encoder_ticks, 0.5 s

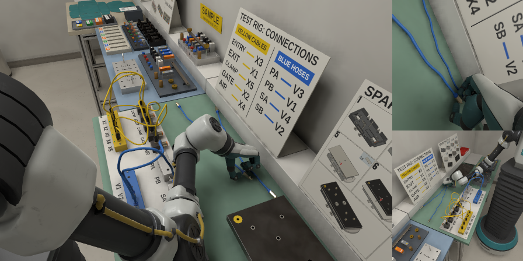R joints 6 25 80 -19 -80 48, 381 -525 855, -32 -23 -92, 57 -82 1, 9, tips 18 30 106, 18 64 108, 6 43 74, -10 40 66, -22 39 59. Torso joints 446. Base. Camera -151 -354 1480, 77 -4 -64, -5 -100 0
2121,2327,2955,1837,1139,2597,9,18,30,106,18,64,108,6,43,74,-10,40,66,-22,39,59,446,0,0,2048

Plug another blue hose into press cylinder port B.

2121,2321,2941,1829,1152,2603,10,18,29,106,18,64,108,6,43,74,-10,41,66,-21,40,58,446,0,0,2048
